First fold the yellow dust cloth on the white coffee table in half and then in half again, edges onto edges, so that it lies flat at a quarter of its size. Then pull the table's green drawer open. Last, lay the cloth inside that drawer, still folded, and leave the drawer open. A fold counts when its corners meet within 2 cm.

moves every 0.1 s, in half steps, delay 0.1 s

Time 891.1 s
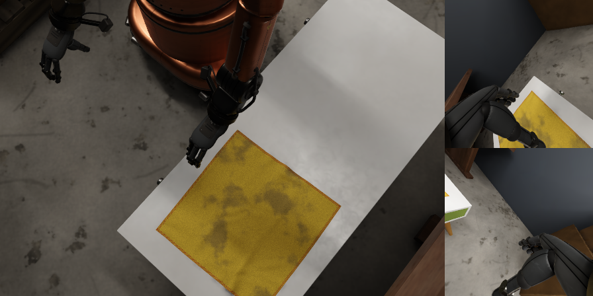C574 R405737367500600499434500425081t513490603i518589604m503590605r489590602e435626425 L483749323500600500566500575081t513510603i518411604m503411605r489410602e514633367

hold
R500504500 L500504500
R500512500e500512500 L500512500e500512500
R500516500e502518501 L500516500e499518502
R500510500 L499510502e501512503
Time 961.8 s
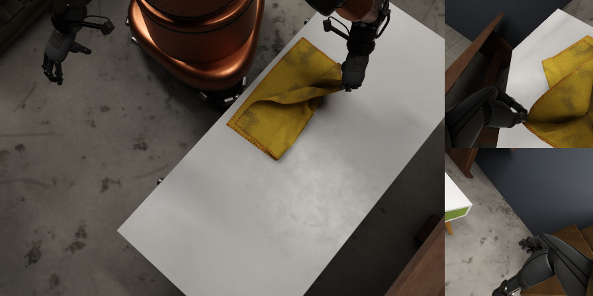C574 R405740367500600499434500425081t513490603i518589604m503590605r489590602e435629425 L570775367500600500513500599000t509464605i515457606m505462553r492464547e540667370

L501498492
hold
hold
hold
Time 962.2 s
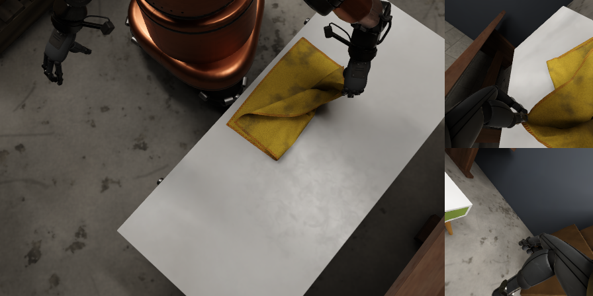C574 R405740367500600499434500425081t513490603i518589604m503590605r489590602e435629425 L570774364500600500511500599000t509464605i515457606m505462553r492464547e540665370

hold
hold
hold
hold
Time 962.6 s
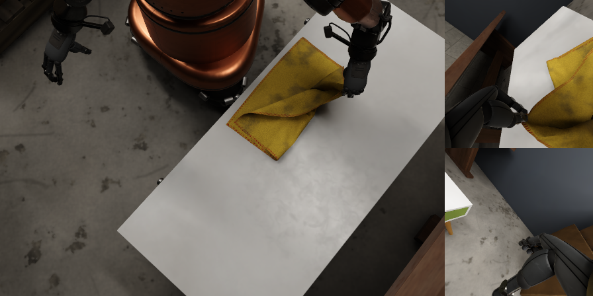C574 R405740367500600499434500425081t513490603i518589604m503590605r489590602e435629425 L570774364500600499511501599000t509464605i515457606m505462553r492464547e540665370

hold
hold
hold
L511522512e506526502
L515544529e516550510
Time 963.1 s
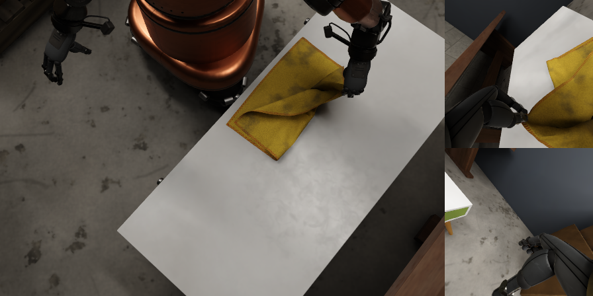C574 R405740367500600499434500425081t513490603i518589604m503590605r489590602e435629425 L570774364500600499511501599000t509464605i515457606m505462553r492464547e540666370

L495552551497500501500e522558516
L468550572494502500500e519556517
L452546583492502499500e517556519
L448538586493502502500e517556523
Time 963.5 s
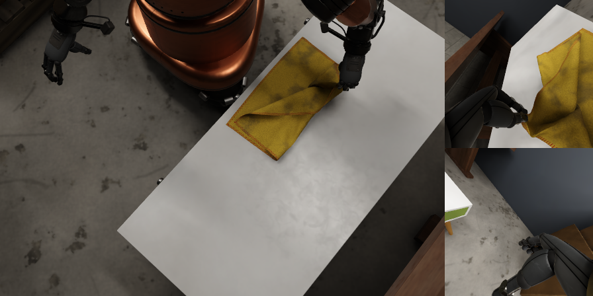C574 R405740367500600499434500425081t513490603i518589604m503590605r489590602e435629425 L569785375500600497512503599000t509464605i515457606m505462553r492464547e543677373

L451532591493502502500
L454528594493502502500
L455528597493504502500
L458530595493504502500
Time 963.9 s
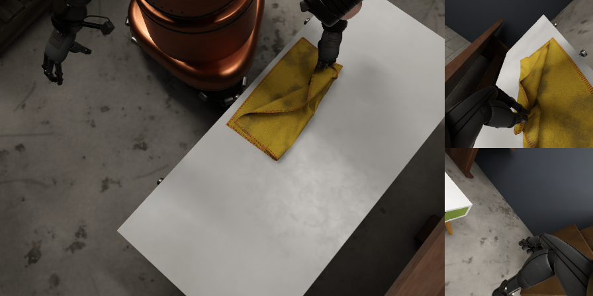C574 R405740367500600499434500425081t513490603i518589604m503590605r489590602e435629425 L557793397499600491514509599000t509464605i515457606m505462553r492464547e549694382

L458532593493502502500
L463532587494502500500
L482526568491502501500
L502516547491502501500
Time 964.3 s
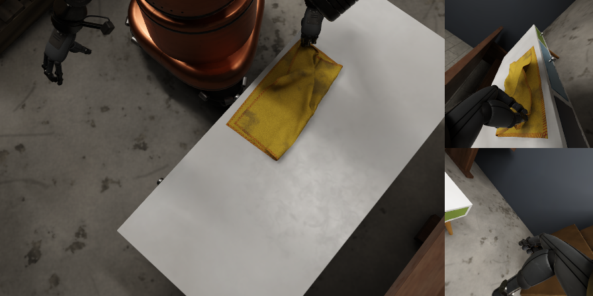C574 R405740367500600499434500425081t513490603i518589604m503590605r489590602e435629425 L549799414498599487515513598000t509464605i515457606m505462553r492464547e552705391

L508508526496500501500
hold
hold
hold
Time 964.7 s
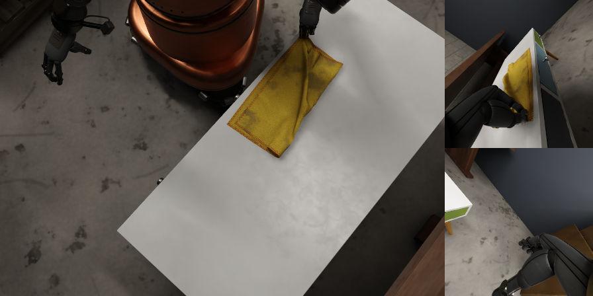C574 R405740367500600499434500425081t513490603i518589604m503590605r489590602e435629425 L549802421497598483515518597000t509464605i515457606m505462553r492464547e554710398

hold
L501498503t505480491i503520490m500500501r500500501
L501500504t504492496i501508496m500501504r500501504
L501502509t504506499i499495499m500502508r500503506
L501504515t503510500i498490500m500500506r500501505e509504516
L502502524t504511500i498489500m500500505r500501505e520500528
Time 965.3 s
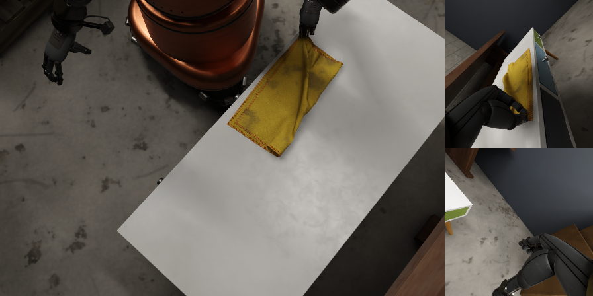C574 R405740367500600499434500425081t513490603i518589604m503590605r489590602e435629425 L549802422497598483515518597000t509466604i514456605m505463557r492465550e554711399

L505498529m500500502e526494535
L505482529502502501500t500503500i499497500e522486521
L503464522507502498500m500500501e522468504
L497448497514504496500t500499500i500501500e518440473
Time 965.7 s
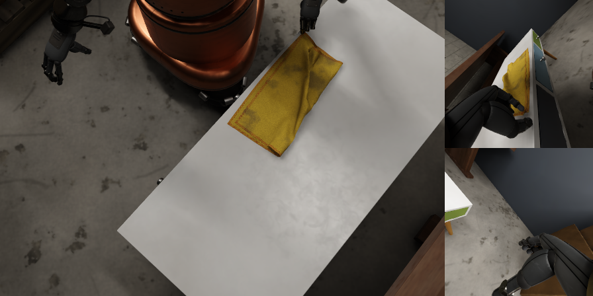C574 R405740367500600499434500425081t513490603i518589604m503590605r489590602e435629425 L550799428497599484516517597009t513476604i513446605m505463561r492466555e560707404

L492438469518506496500i500501500
L483440447520506497500
L478450435520506497500
L478456431520506497500
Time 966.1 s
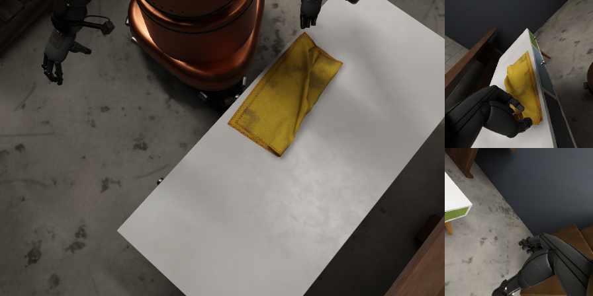C574 R405740367500600499434500425081t513490603i518589604m503590605r489590602e435629425 L548788422500600496520504598008t513475604i513447605m506463562r492466555e559694393

L476458430520506497500
L477462439518506498500
L482468449514504496500
L491480471507502498500
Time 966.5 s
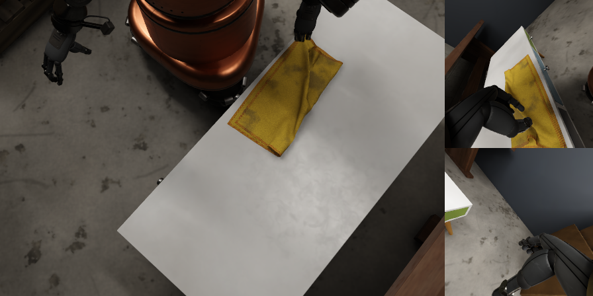C574 R405740367500600499434500425081t513490603i518589604m503590605r489590602e435629425 L543779408503599511524489596007t513475604i513447605m506463562r492466555e547676375

hold
L500500500
hold
L498500495503502499500t500507500i500493500
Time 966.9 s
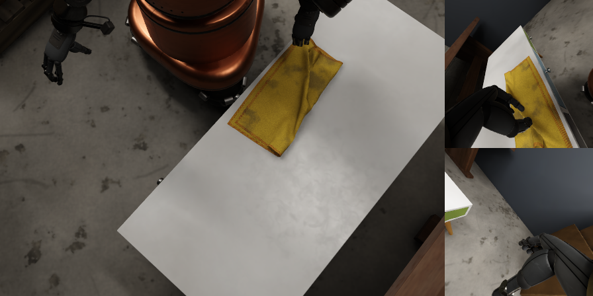C574 R405740367500600499434500425081t513490603i518589604m503590605r489590602e435629425 L542777405504599514525486596007t513475604i513447605m506463562r492466555e544671372

L492502468510506495500t500509500i500491500
L485504435517508493500
L478506412523512489500e404444453
L475506398527516488500e395446461
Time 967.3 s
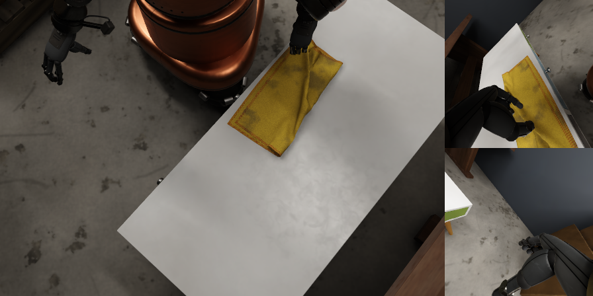C574 R405740367500600499434500425081t513490603i518589604m503590605r489590602e435629425 L540778395508597523529476592020t513483604i513438605m506463562r492466555e530663365

L472506394528516487500
L472506394528514487500
L474504406527514488500
L476504417525512490500
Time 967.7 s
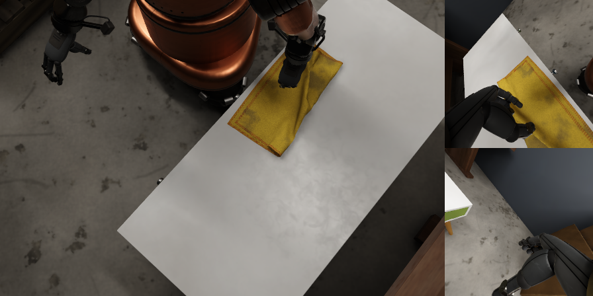C574 R405740367500600499434500425081t513490603i518589604m503590605r489590602e435629425 L534779373521589541536454581021t513484604i513438605m506463562r492466555e515654361

L480504431520510492500e526486509
L490502450513508494500e523498506
L497504467506504494500e499510497
L495506477506504496500e456518487
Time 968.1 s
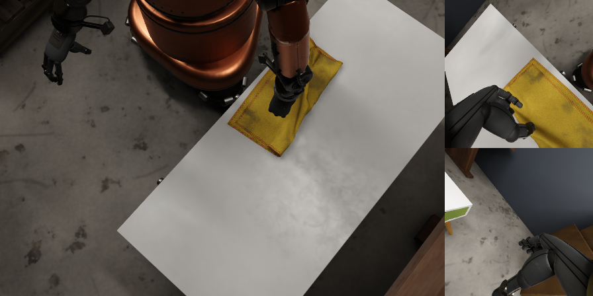C574 R405740367500600499434500425081t513490603i518589604m503590605r489590602e435629425 L531780361528582550539443572021t513484604i513438605m506463562r492466555e519652362

L493504476508504496500e422524481
L492502474508504496500e421524485
L492502476506504496500e434528489
L493504476505502498500
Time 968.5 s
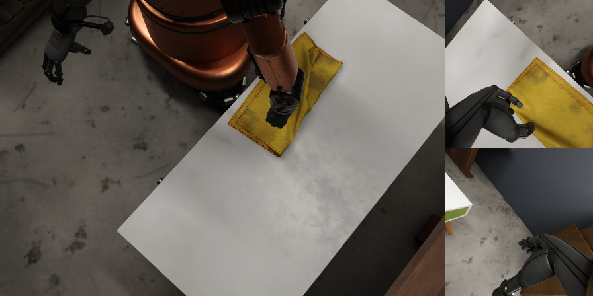C574 R405740367500600499434500425081t513490603i518589604m503590605r489590602e435629425 L530781354533578553539437567021t513484604i513438605m506463562r492466555e502658359

L493504476507504498500
L489512460510506495500
L479530429516510491500
L470544417519512488500
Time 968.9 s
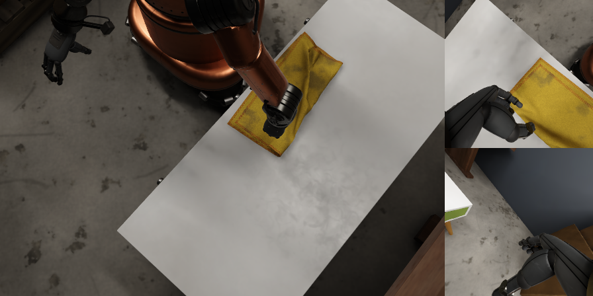C574 R405740367500600499434500425081t513490603i518589604m503590605r489590602e435629425 L529782348536574556540433563021t513484604i513438605m506463562r492466555e493665358

L468552423517510489500
L473550438512506491500
L480542455506504494500
L485528471504504495500
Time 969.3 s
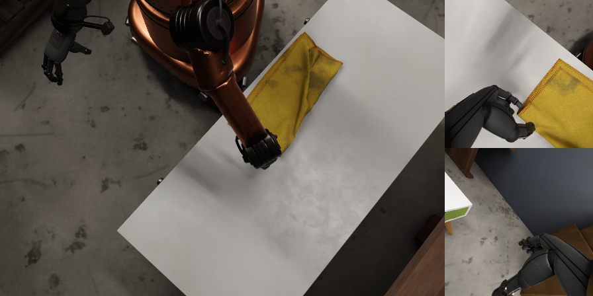C574 R405740367500600499434500425081t513490603i518589604m503590605r489590602e435629425 L523793331547562563537421549021t513484604i513438605m506463562r492466555e488695363

hold
hold
L500500500
hold
